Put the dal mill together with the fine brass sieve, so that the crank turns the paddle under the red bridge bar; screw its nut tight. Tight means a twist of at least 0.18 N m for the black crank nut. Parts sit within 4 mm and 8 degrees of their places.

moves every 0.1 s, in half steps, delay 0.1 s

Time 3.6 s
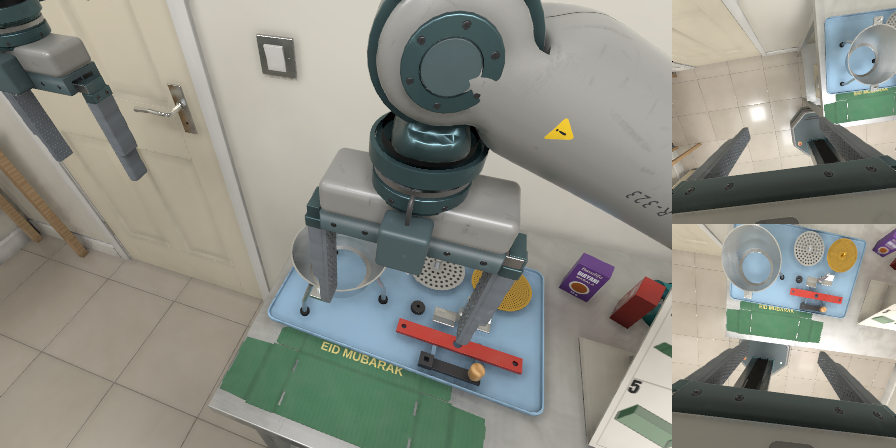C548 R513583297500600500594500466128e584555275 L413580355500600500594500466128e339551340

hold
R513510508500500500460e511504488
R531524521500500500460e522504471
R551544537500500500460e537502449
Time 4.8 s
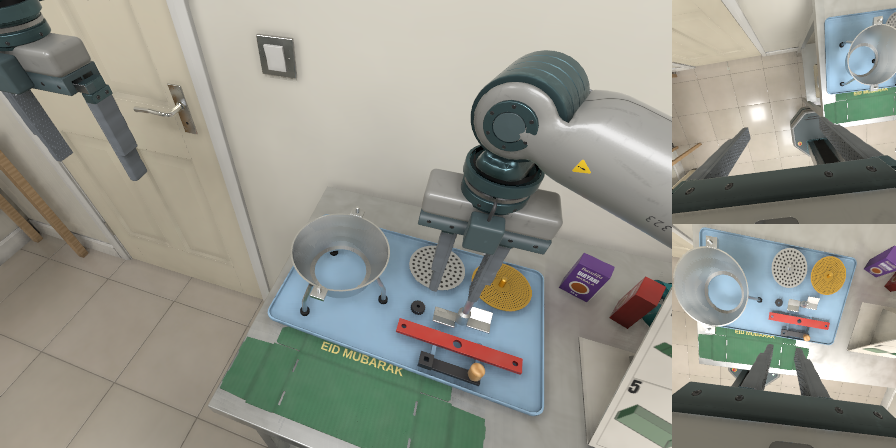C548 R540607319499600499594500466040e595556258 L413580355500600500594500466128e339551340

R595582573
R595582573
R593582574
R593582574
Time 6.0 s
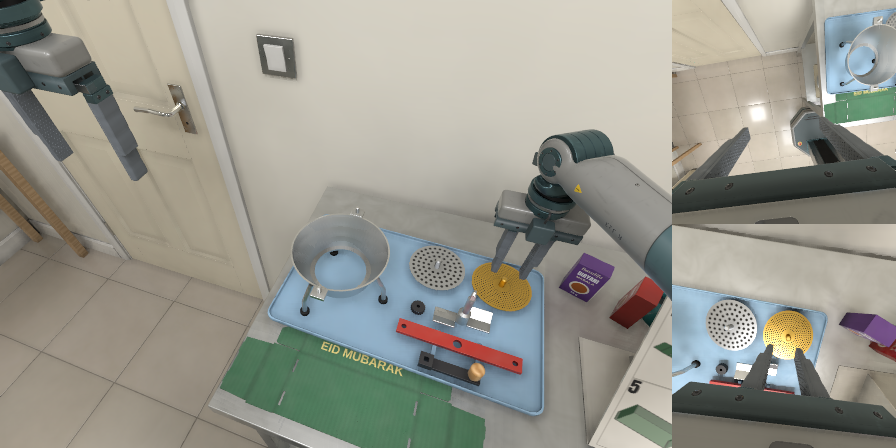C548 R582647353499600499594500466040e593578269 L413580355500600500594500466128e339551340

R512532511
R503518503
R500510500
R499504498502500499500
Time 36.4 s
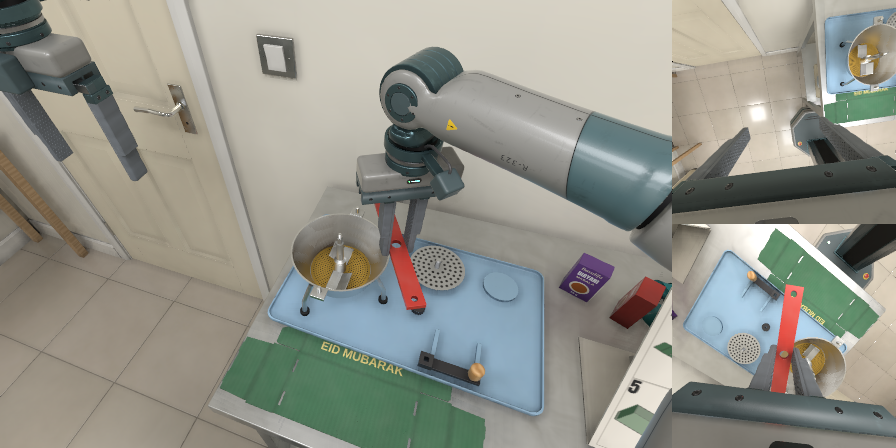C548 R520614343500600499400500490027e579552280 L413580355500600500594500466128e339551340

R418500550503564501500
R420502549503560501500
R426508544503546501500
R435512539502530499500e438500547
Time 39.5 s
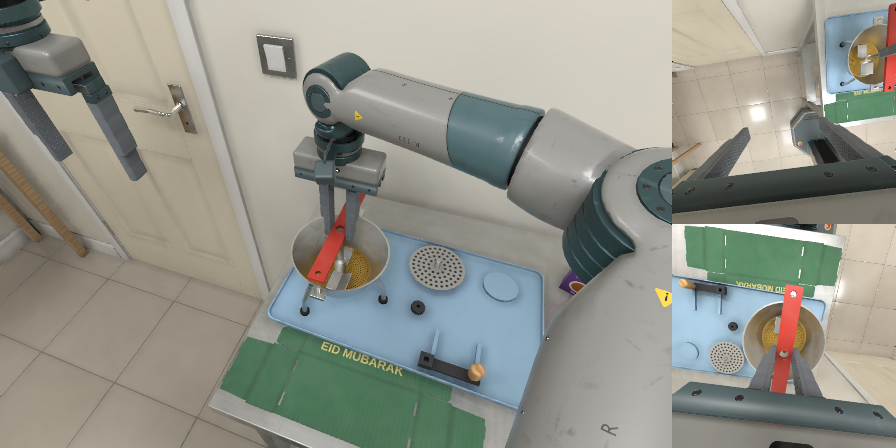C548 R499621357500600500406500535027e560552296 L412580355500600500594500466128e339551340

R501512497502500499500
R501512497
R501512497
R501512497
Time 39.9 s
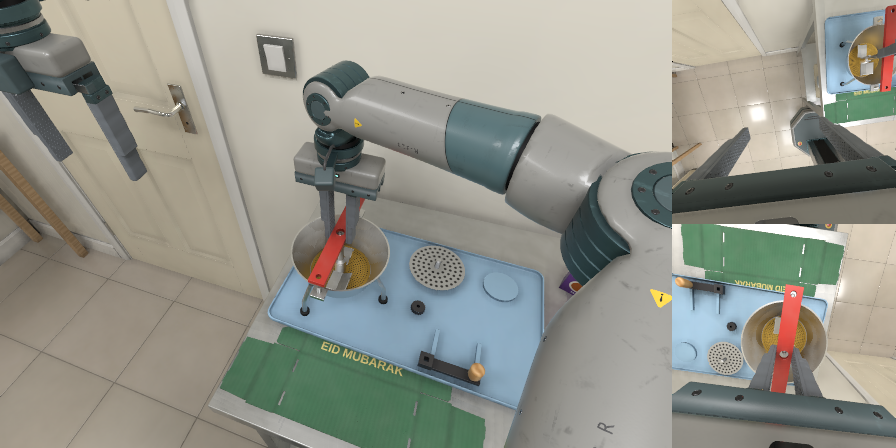C548 R499624357500600500406500535027e560553297 L413580355500600500594500466128e339551340

R501512496
R501512496
R501512497
R501512497
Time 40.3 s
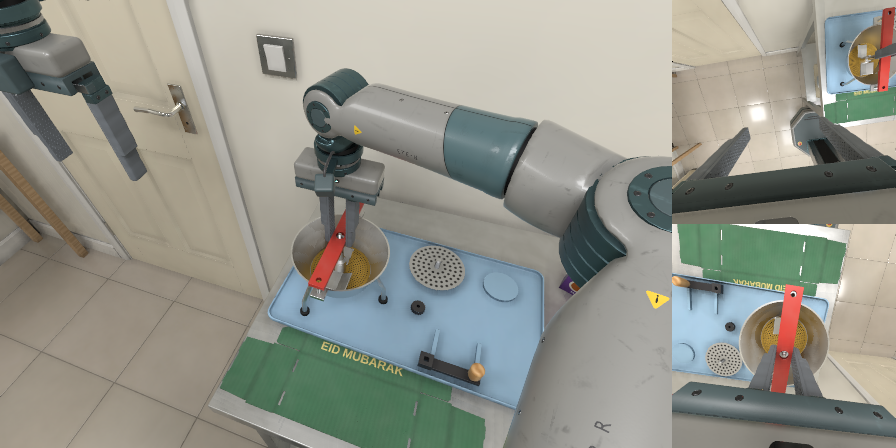C548 R499626357500600500406500535027e560554297 L412580355500600500594500466128e339551340

R501512497
R501512497
R501512497
R501512497
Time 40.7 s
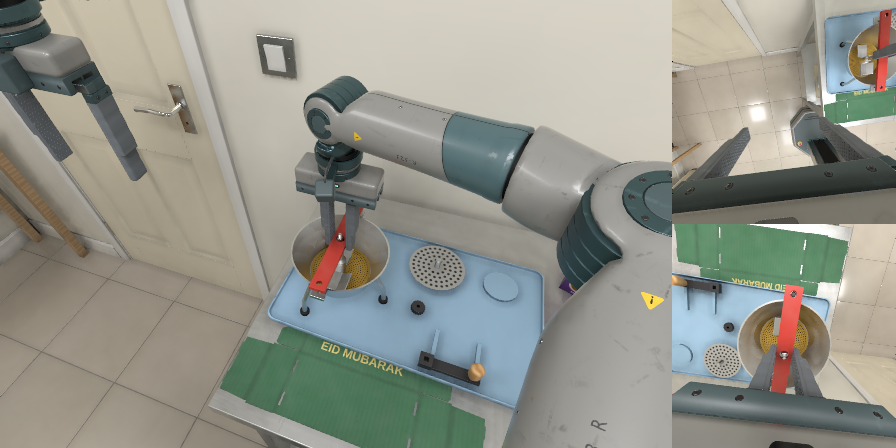C548 R499628357500600500406500535027e560556297 L412580355500600500594500466128e339551340

R501498497
hold
hold
hold
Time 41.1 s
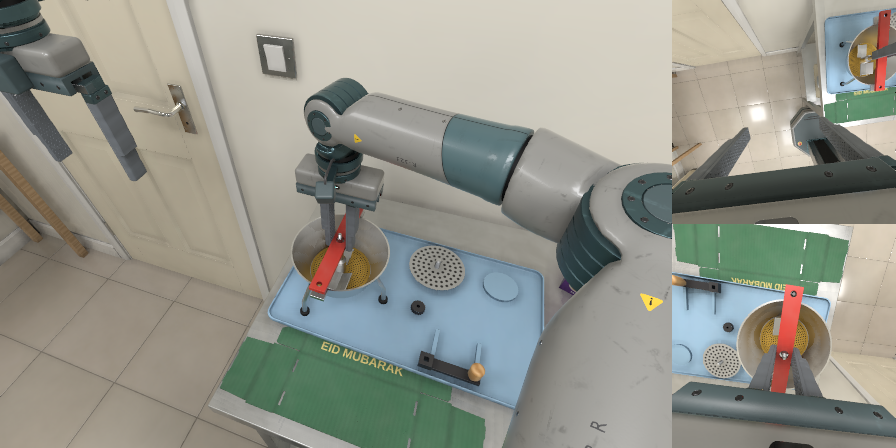C548 R499629357500600500406500535027e560556297 L412580355500600500594500466128e339551340

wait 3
R501494496
R501490496
R501490496
R500492494498500501500
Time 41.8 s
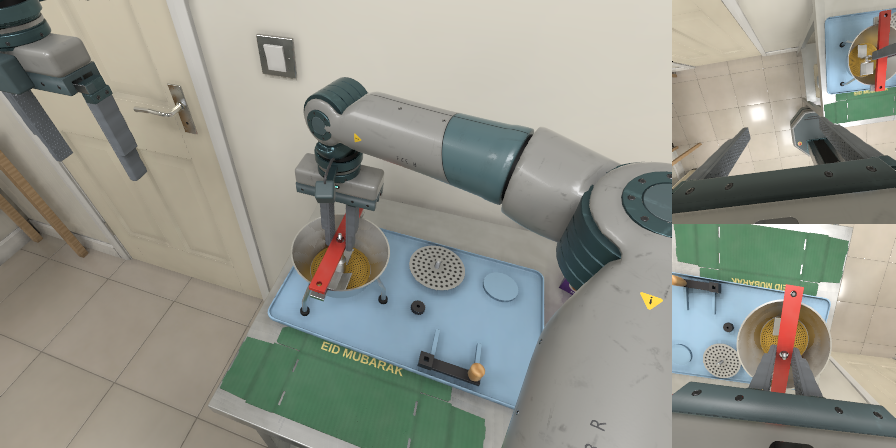C548 R499628357500600500406500535027e560555297 L413580356500600500594500466128e339551340

R500498494
R499504496
R501510496
R501512496
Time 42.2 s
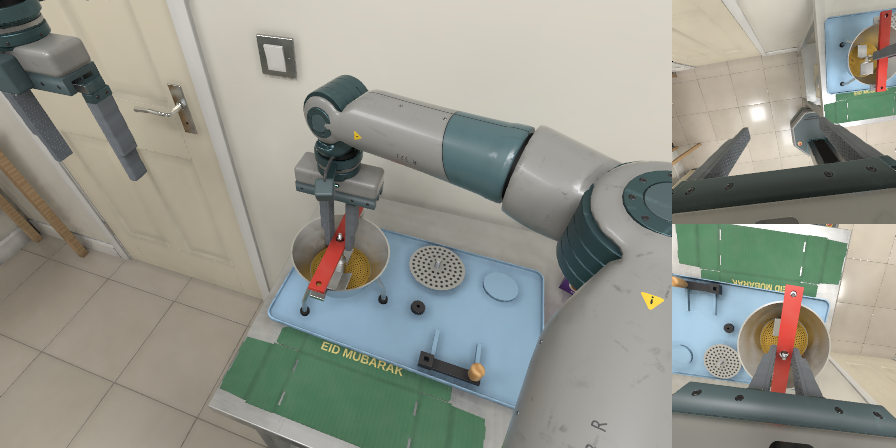C548 R499628357500600499406500535027e560556297 L412580355500600500594500466128e339551340

R501512496
R501512497
R501512497
R501512497
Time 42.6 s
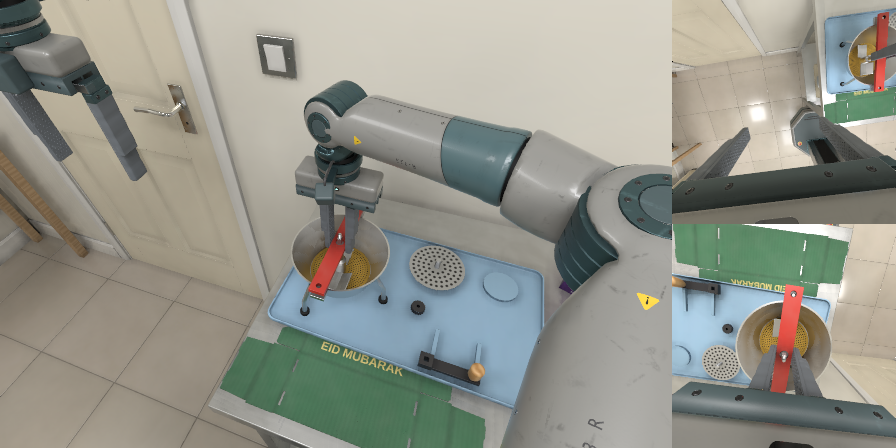C548 R499631357500600499406500535027e560557297 L413580355500600500594500466128e339551340

R501510497
R501510497
R501508497
hold
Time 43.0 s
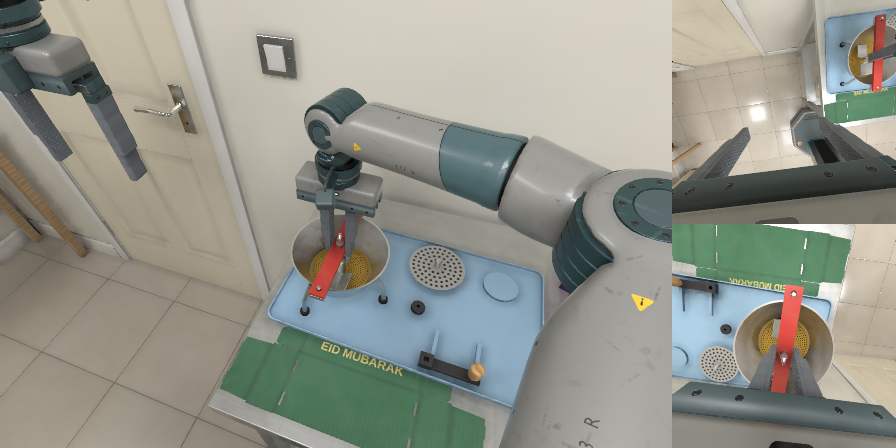C548 R499632357500600499406500535027e560558298 L412580355500600500594500466128e339551340

hold
R501502497502500499518
hold
R501500497
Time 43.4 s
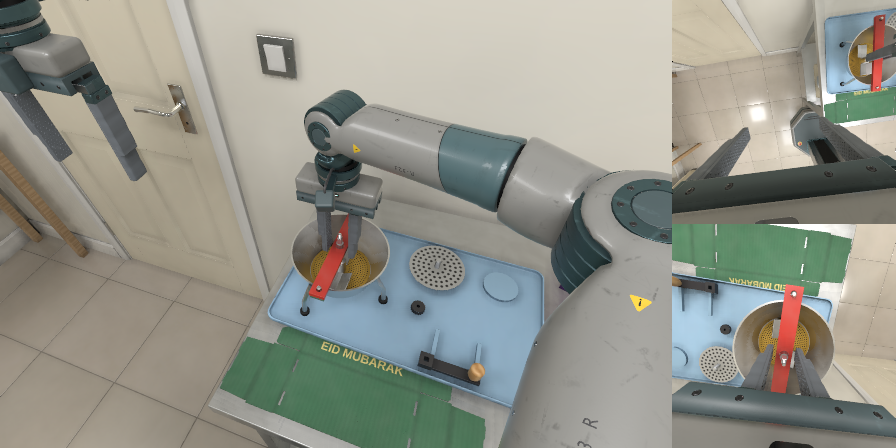C548 R499633357500600499406500535045e560558298 L412580355500600500594500466128e339551340

R501496497500502500500
hold
hold
R501488496
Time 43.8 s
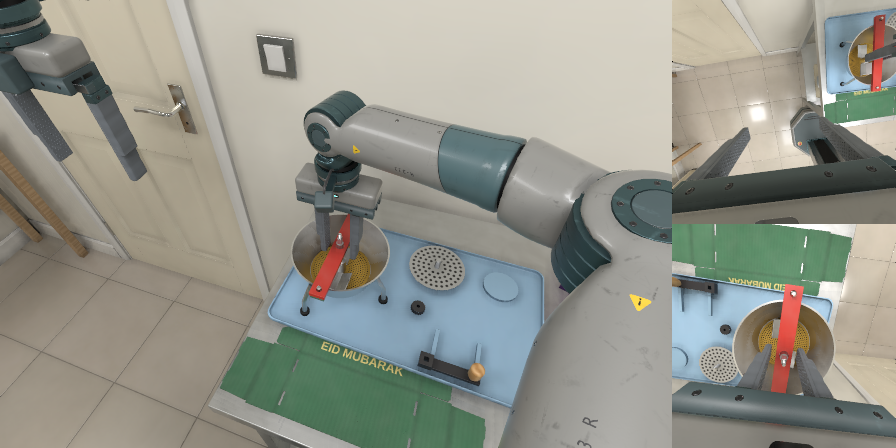C548 R499633357500600500407500536045e560558298 L412580355500600500594500466128e339551340

R501472496
R502446495
R506420492
R513402483
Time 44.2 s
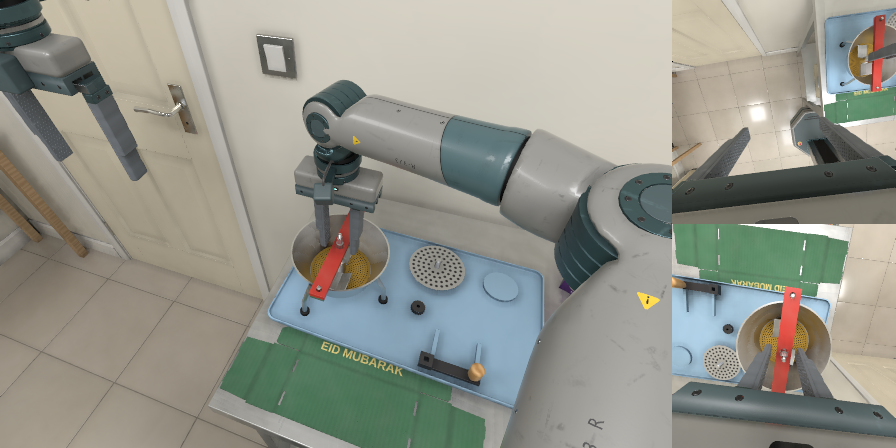C548 R499626356500600500407500536045e560555297 L413580356500600500594500466128e339551340

R526390470500502500500
R539402455500512500500
R552432442501530502500
R556468436501546502500
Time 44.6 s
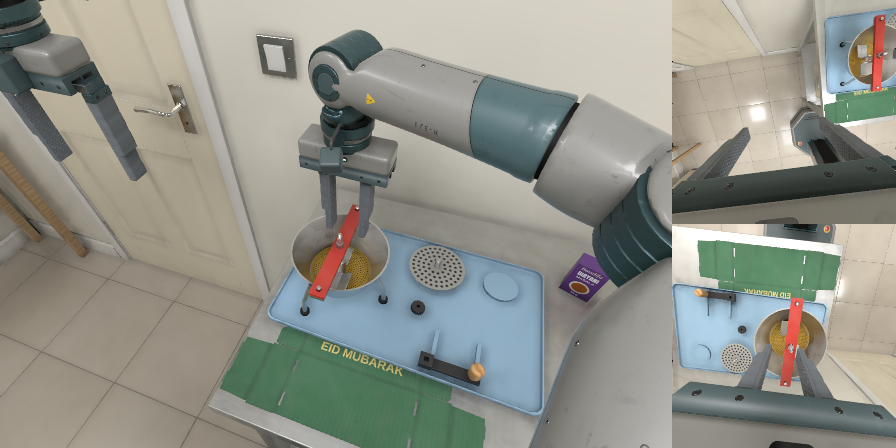C548 R504611352500600500408500539045e563548292 L412580355500600500594500466128e339551340

R556500436499558503500
R553520439498562501493e552496448
R550532443498564501500
R547538446500562500500
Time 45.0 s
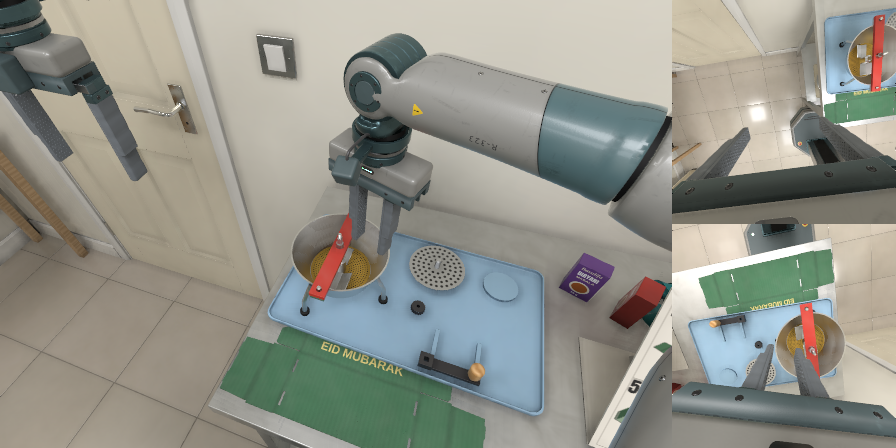C548 R513611342499600500425499566038e573545283 L413580355500600500594500466128e339551340

R546542448500562500500
R544546451501562502500
R544548451501564502500
R542550451501564502500
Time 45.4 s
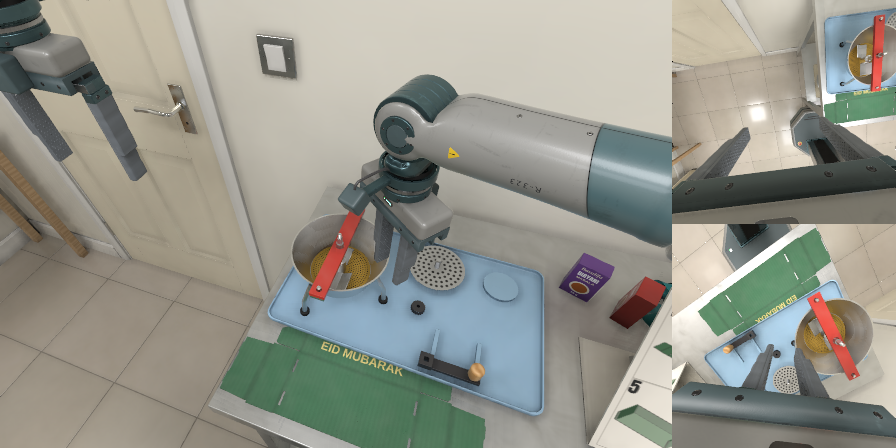C548 R521620333499600501458498591038e583547273 L413580355500600500594500466128e339552340

R541550452498564501500
R541552452500562500500
R541552454500562500500e533518461
R539554455501562502500e532518459
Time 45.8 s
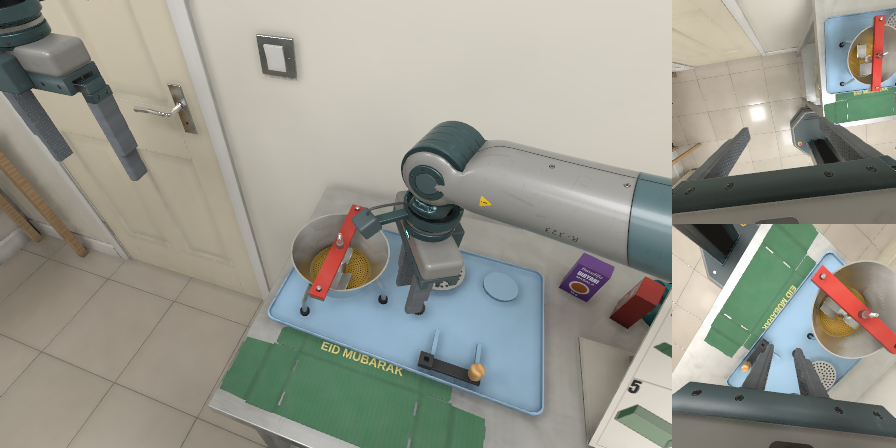C548 R527627327499600501488498599038e588549267 L413580355500600500594500466128e339552340

R540554457501564502500
R538560457500558500500
R536564458500548500500
R532566464500534500500
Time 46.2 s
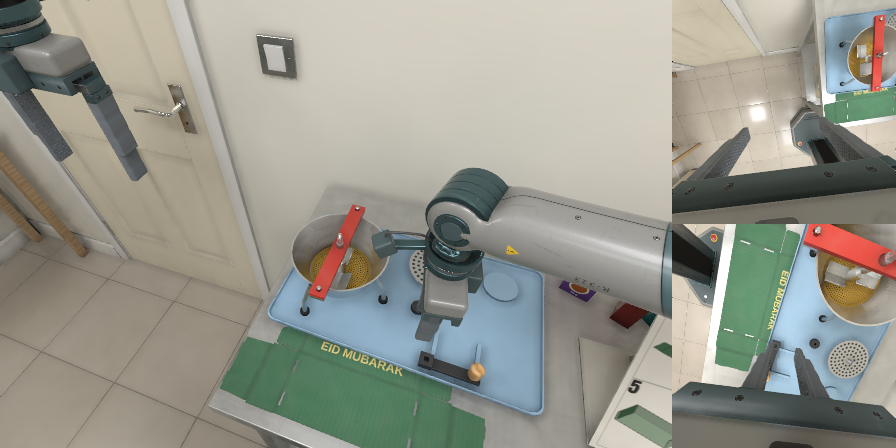C548 R534637320499600502523498597038e593553260 L413580355500600500594500466128e339551340

R522562473500520500500
R514554480
R507540489
R502528495
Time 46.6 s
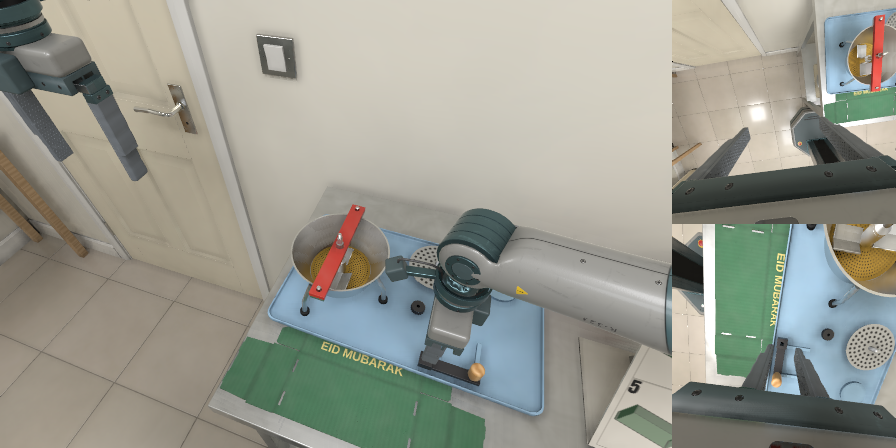C548 R538648315499600502535498594038e597560256 L413580355500600500594500466128e339551340

hold
R499508498
hold
hold
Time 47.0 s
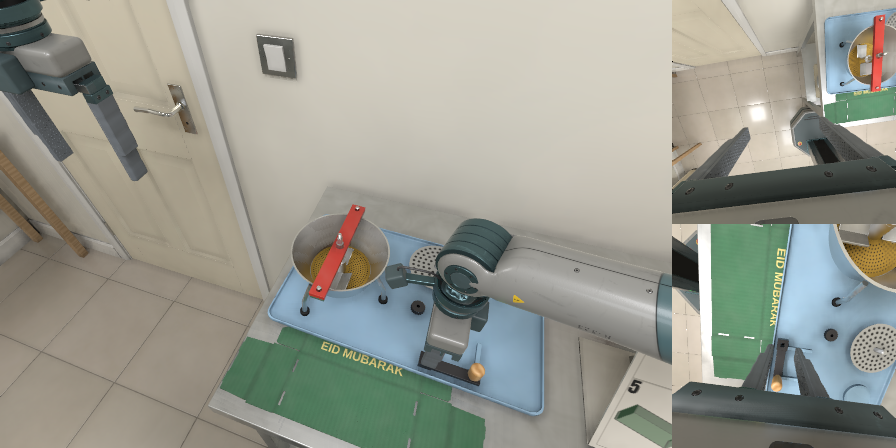C548 R538650315499600502534498594038e597561257 L413580355500600500594500466128e339551340

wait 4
R497498499
hold
hold
hold
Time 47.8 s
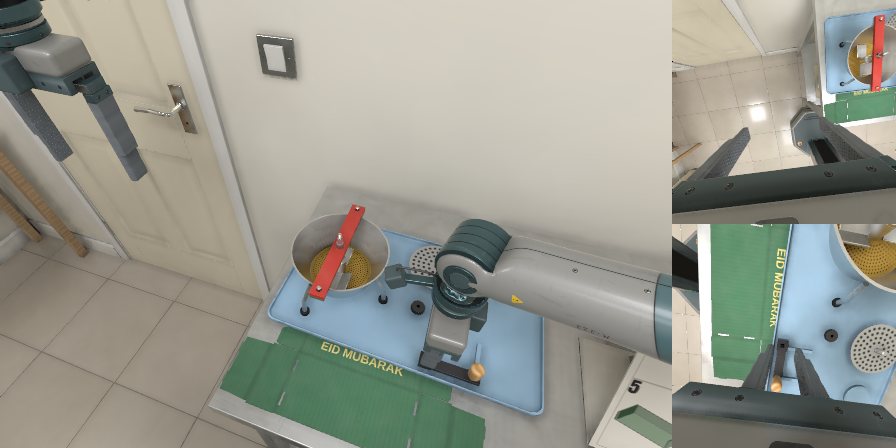C548 R538650316499600502534498594038e597561257 L413580355500600500594500466128e339551340

R497512497
R494526496
R492540494500502500500e498520513
R492546496e495518516
R495544498
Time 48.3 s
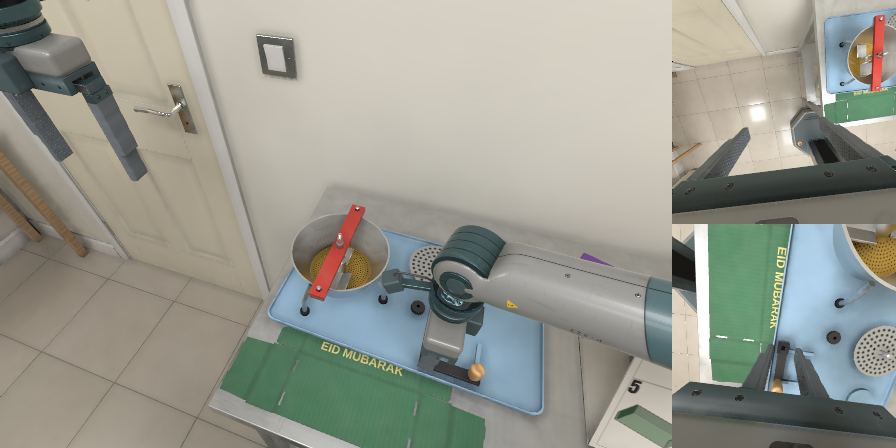C548 R537654315500600502535498594038e597563258 L413580355500600500594500466128e339551340

R497538499
R499528498
R499520498
hold
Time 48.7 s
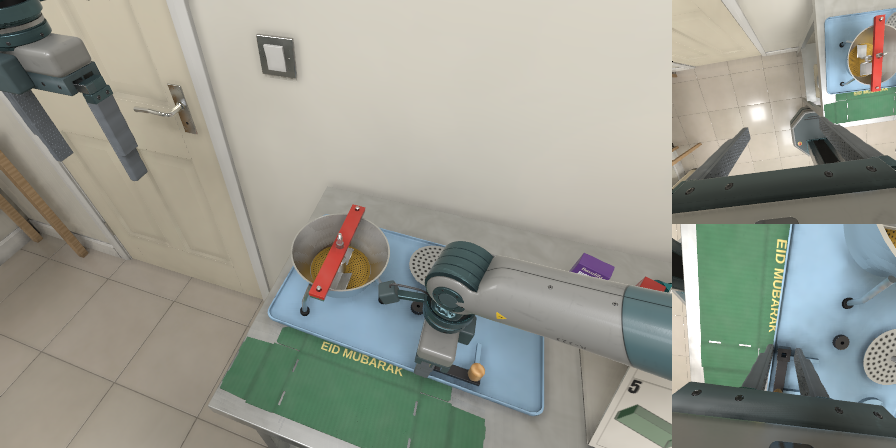C548 R536661315499600502535498594038e597565260 L413580355500600500594500466128e339551340

R499506498
hold
R499500498
R499500498500500500462
hold
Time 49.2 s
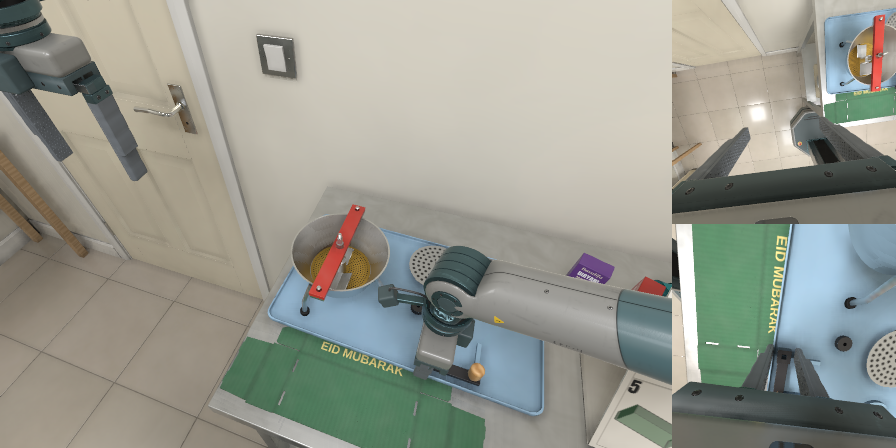C548 R536662315500600502535498594038e597566260 L413580355500600500594500466128e339551340

hold
hold
hold
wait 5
R500478500
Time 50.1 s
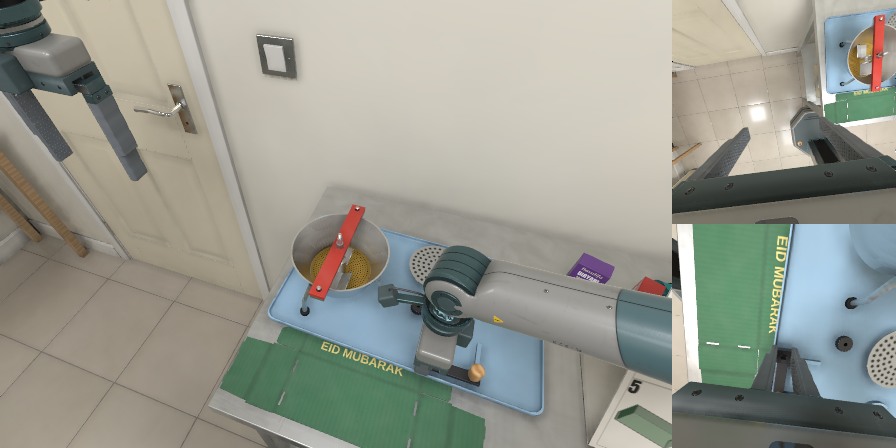C548 R536662315500600502535499594023e597566261 L413580355500600500594500466128e339552340

R500454500
R495422504
R490400508500498500500
R481386517500488500500e483438506
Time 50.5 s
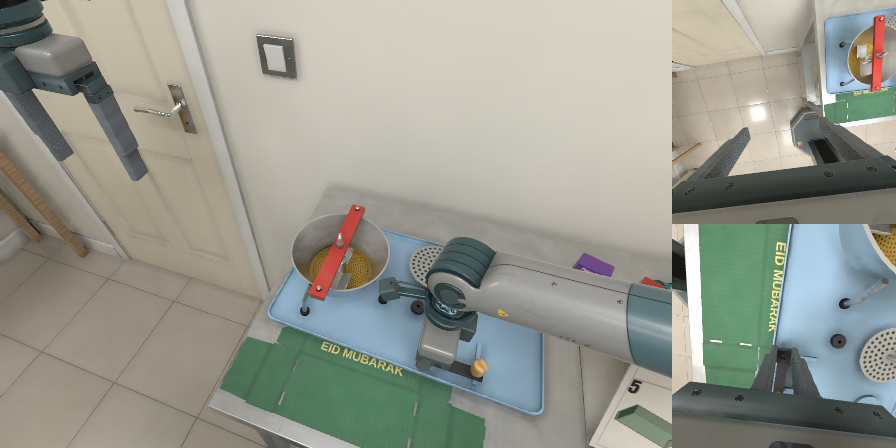C548 R536657316499600502535498594023e597564259 L413580355500600500594500466128e339552340

R473384526500472500500e474436517
R470402529500448500500
R471424527499426498500
R473444526499412498500
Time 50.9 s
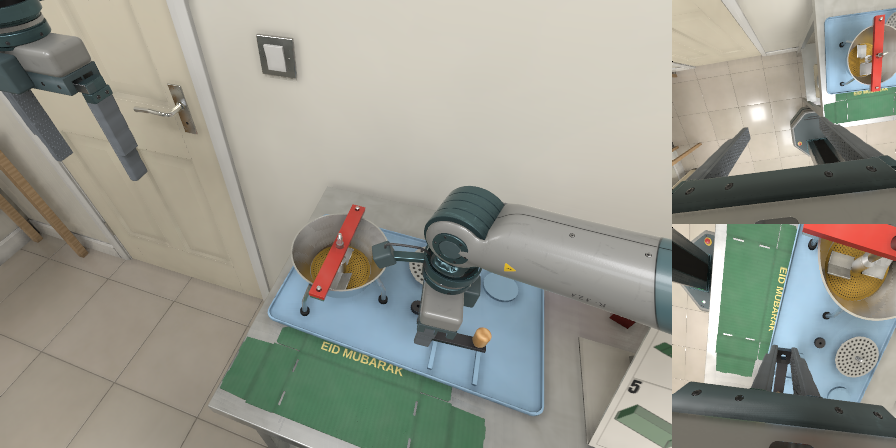C548 R533638319499600502522498598023e594554260 L413580355500600500594500466128e339551340

R475452526499406498500
R475458526500406500500
R473460526500406500500e477492531
R472462529500404500500e476492534
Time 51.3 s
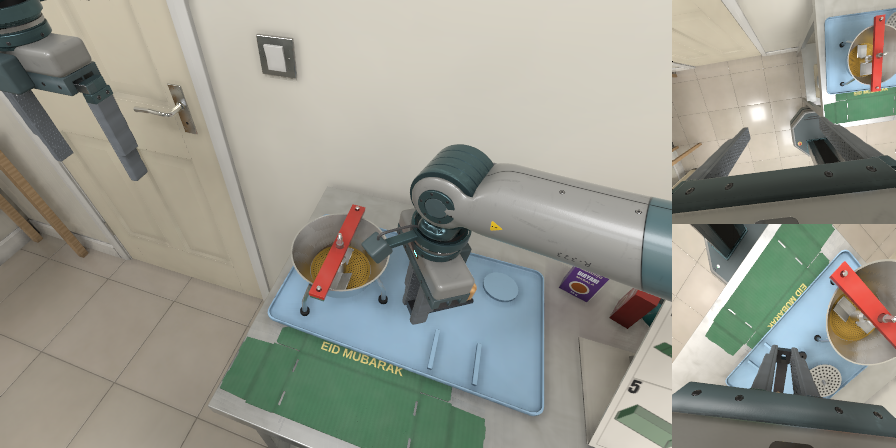C548 R528629325499600501465499594023e589551266 L413580355500600500594500466128e339551340

R471464531502404499500
R471466531501404497500
R471468531501404497500
R469470532502404499500
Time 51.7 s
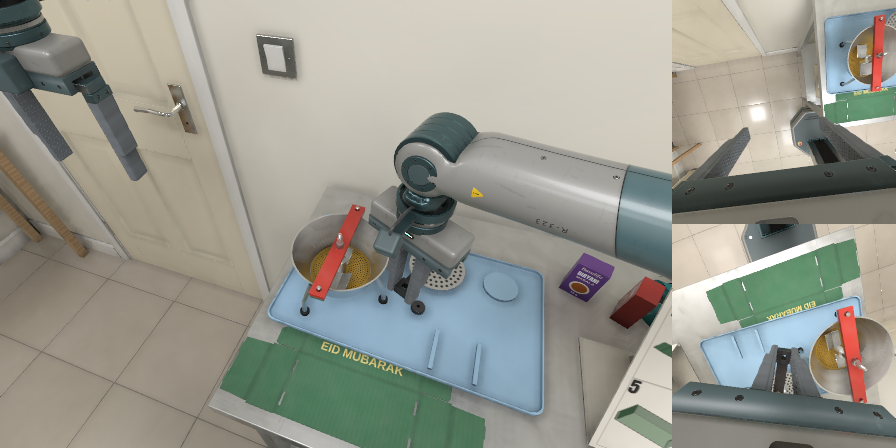C548 R524624329499600501425499567023e586550270 L413580355500600500594500466128e339551340

R467472535502404499500
R467474535502406499500
R467474535501404497500e464502542
R468474536502404499500e463500540
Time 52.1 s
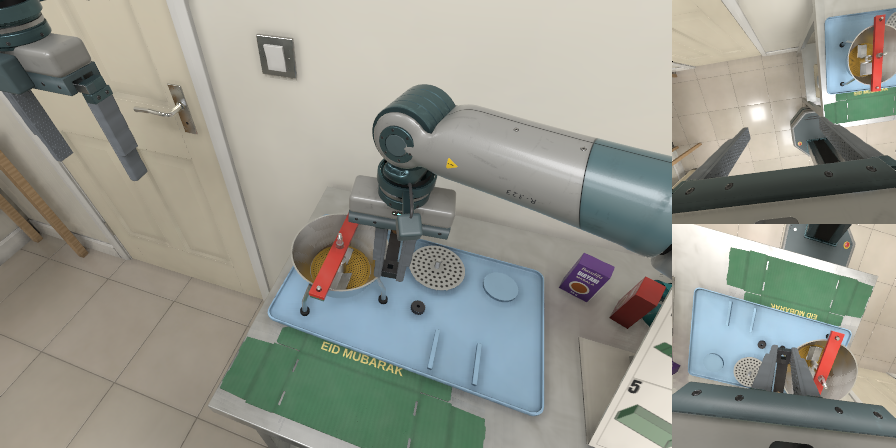C548 R518620335499600500402499518023e581551277 L413580355500600500594500466128e339551340

R466474537502404499500
R466476537502404499500
R467478535502406499500
R466480537502404499500
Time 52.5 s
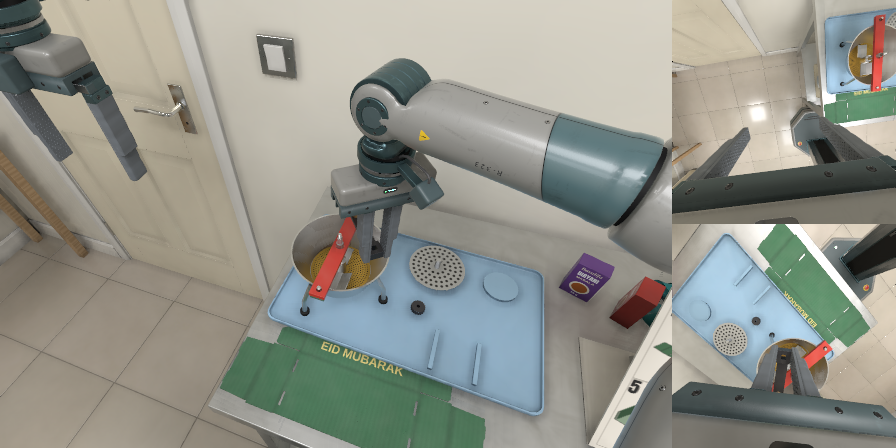C548 R513616342499600500407500464023e575551283 L413580355500600500594500466128e339551340

R466482537502404499500
R461482541502406499500
R459486546502412499500
R457500547502436499500
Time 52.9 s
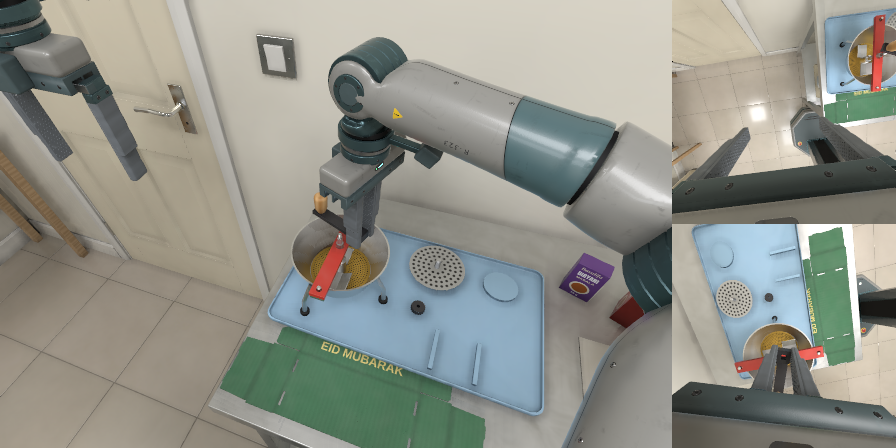C548 R507613348499600501439500420023e569553290 L413580355500600500594500466128e339551340

R460516543502462499500
R472528529502482499500
R486530513
R497524503
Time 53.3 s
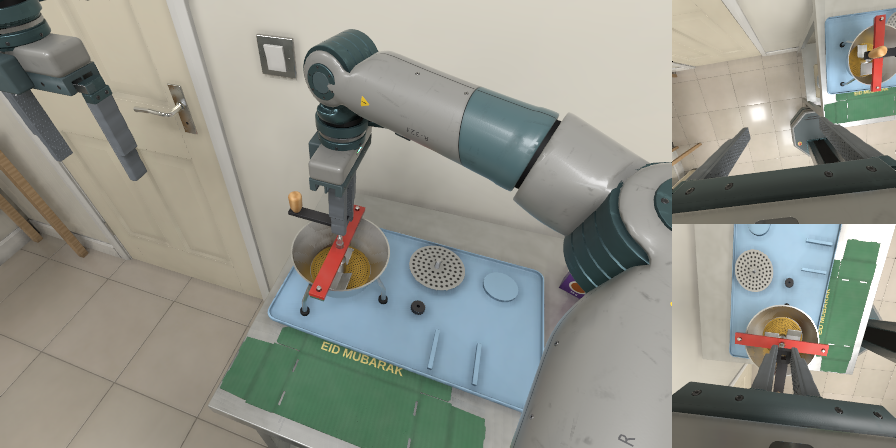C548 R500614356500600501465500406023e561555296 L412580356500600500594500466128e339551340

R501516497
R501508497
R501504497
hold
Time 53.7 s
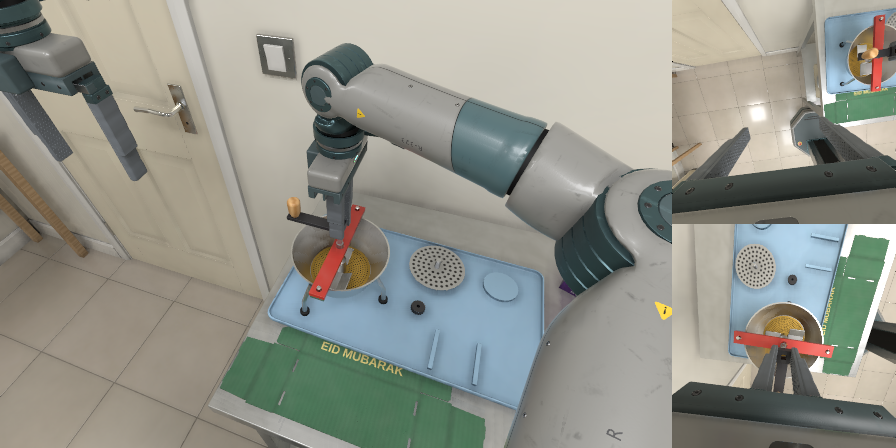C548 R499618356500600501466501406023e561558297 L413580355500600500594500466128e339551340

R501500497
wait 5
R503498497
hold
hold
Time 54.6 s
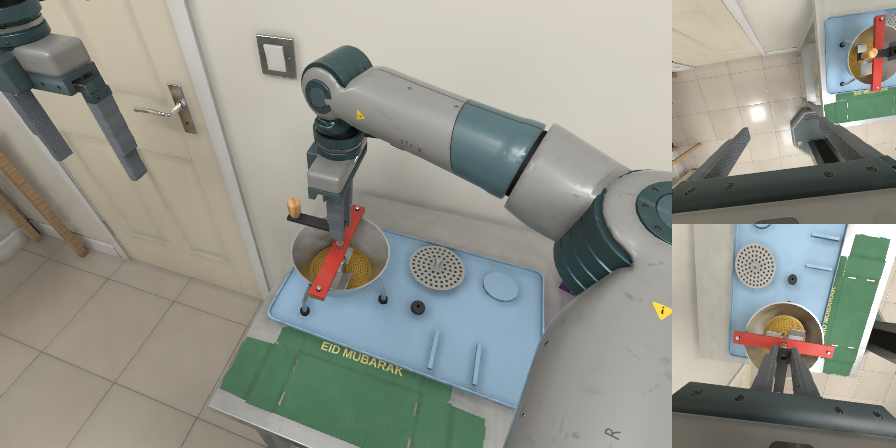C548 R499618356500600501466501406023e561558297 L412580355500600500594500466128e339551340

hold
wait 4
R501500496498500501500
R501504496
R501508496496502501500e495502504
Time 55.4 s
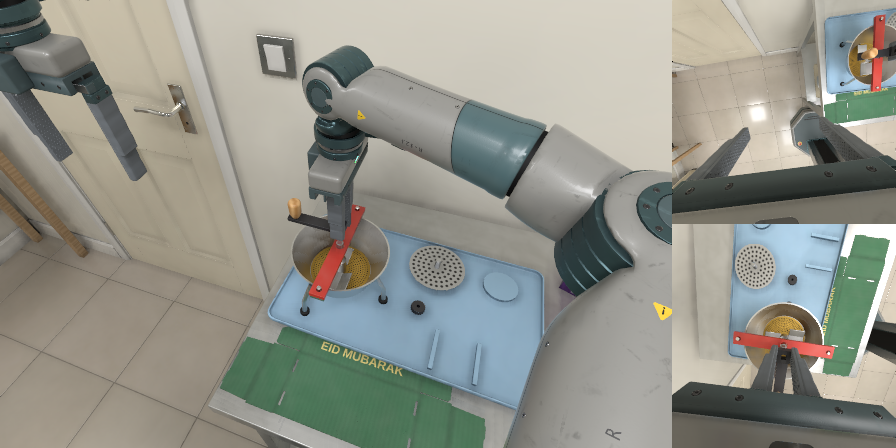C548 R500619356500600500466500406023e561558297 L412580355500600500594500466128e339551340

R501510496
R501510497
R501510497
R501512497
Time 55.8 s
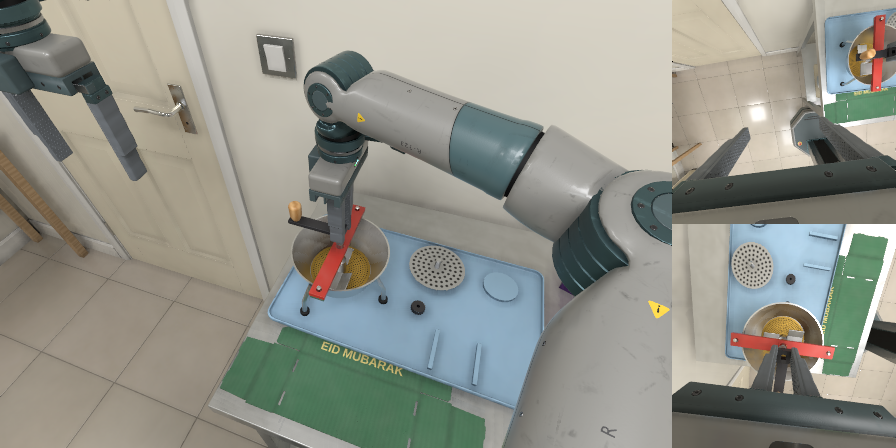C548 R500621356499600499465499406023e561558297 L412580355500600500594500466128e339551340

R501512497
R501512497
R501512496
R501512496
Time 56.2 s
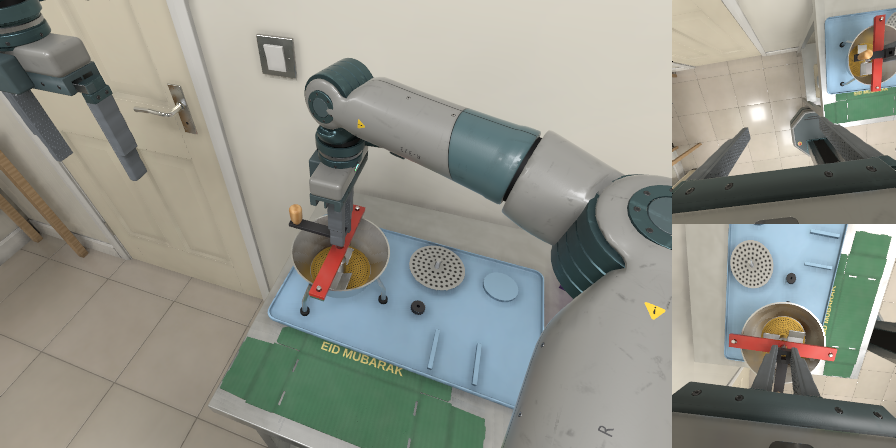C548 R500623356499600499465499406023e561559297 L413580355500600500594500466128e339551340

R501512496
R501512496
R501512496
R501512497
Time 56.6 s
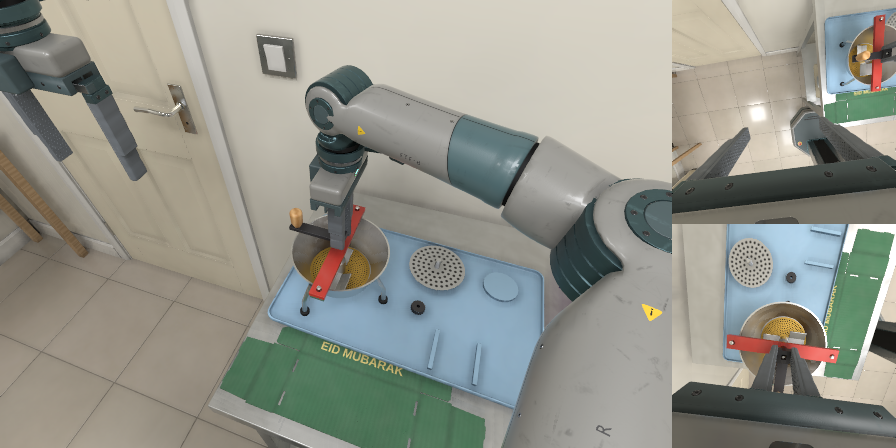C548 R500625356499600499465499406023e562560297 L413580355500600500594500466128e339551340

R501512497
R501510497
hold
hold
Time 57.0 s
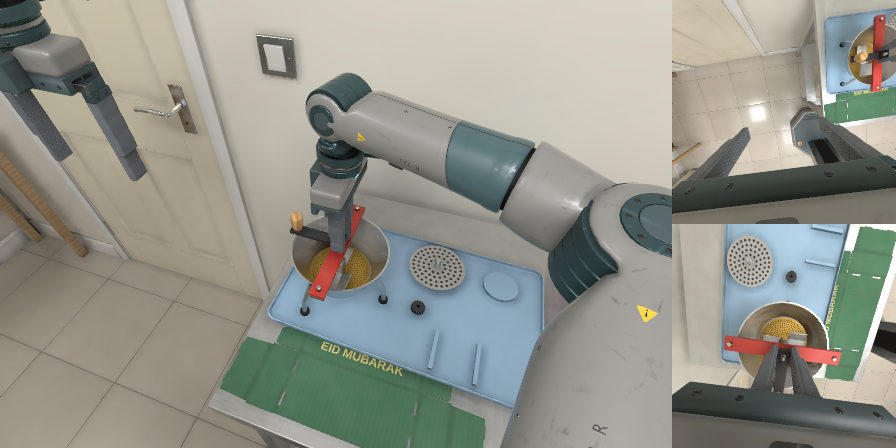C548 R500627356499600499465499406023e562562298 L412580355500600500594500466128e339551340

hold
hold
R499498496502500499519
hold
hold
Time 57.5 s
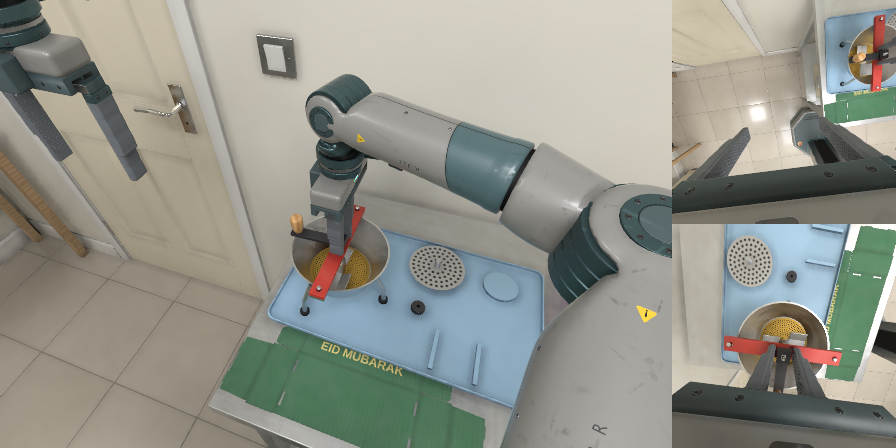C548 R500628356500600500465499406042e562562298 L412580355500600500594500466128e339551340

R501498497
hold
hold
R503486497 L510504499498496501460
R503470497 L525512504496492501460e519486506
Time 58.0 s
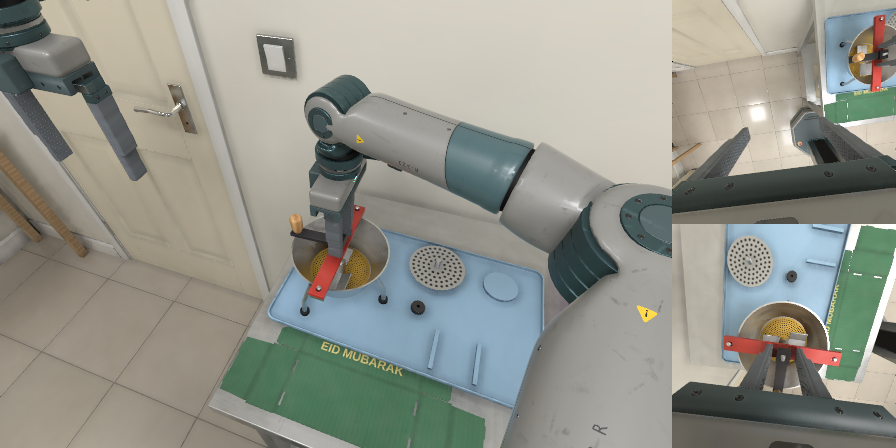C548 R500628356500600500465500406042e562562298 L413580355500600500594500466127e339551340

R518454492 L543522508489478504460e533476510
R540446482500498500500 L555528511479462505462e548474515
R572456471500494500500 L561532511470448506500
R597478462500488500500 L565532509468442505500
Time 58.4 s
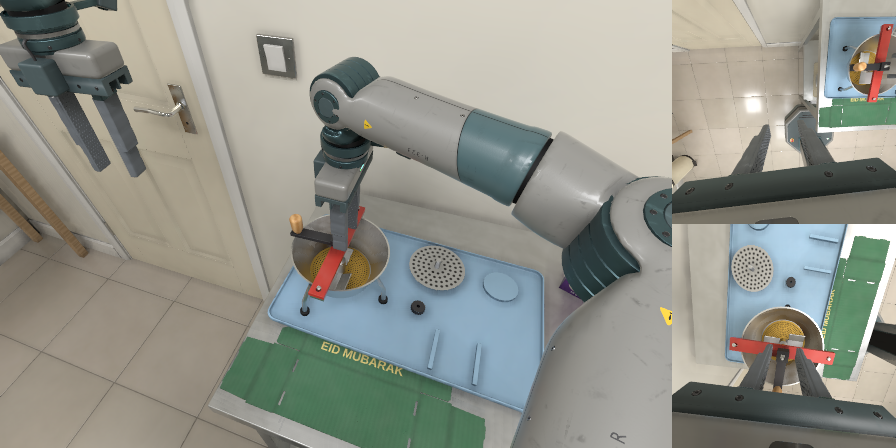C548 R503621355500600500465500406042e563559296 L419584357499600491598500480050e343548341

R612504457500482500500 L567532509465438502500
R616526456500480500500 L567532511465438497500
R610548458500478500500 L567532511465436495500
R601568461500478500500 L568530513465436491500
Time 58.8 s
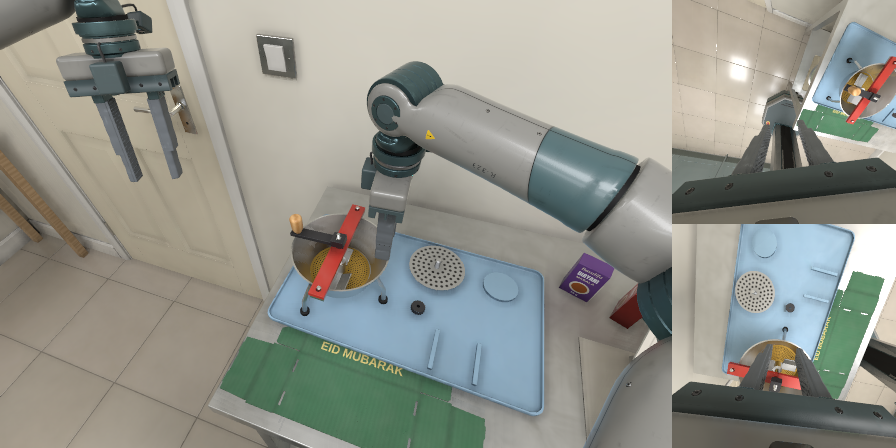C548 R521622349499600500475500403042e576560286 L430590360504596472599500515050e352550345

R586584466499478498500 L570530512466436488500
R569596472499478498500e541554460 L570530514468438486500e504538511
R548600479499484498500e529552473 L571530516470438481500e492540507
R531596485500488500500 L571530516471438478500
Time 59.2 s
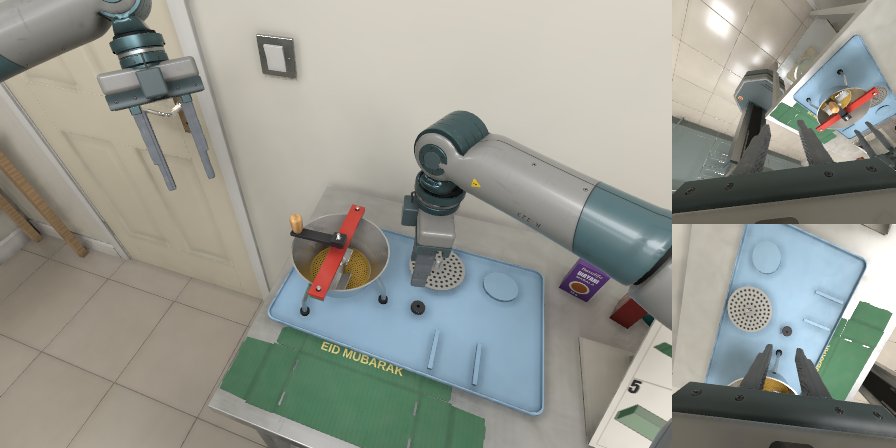C548 R535636344500600500487500401042e586568277 L442595362523588458587501549050e354555348

R518584492 L572530518473436476500
R509570495 L572530518474436473500
R503554497 L572532518477436470500
R499538498 L574532517481436469500
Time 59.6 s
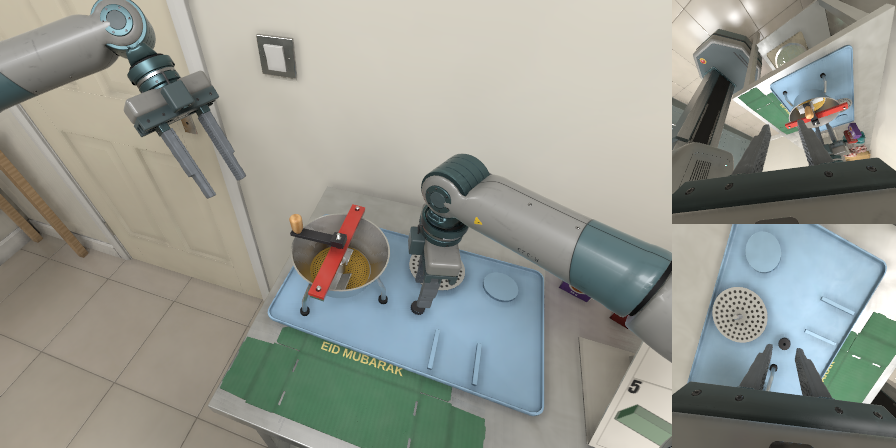C548 R538650343500600500491500400042e589576274 L454601366549576459564501577050e350563348

R499526498 L570536514484444472500
R499514498 L564538508490458476500e477542495
L555540500494474483500e496528501
R501502497 L545538495e508520506
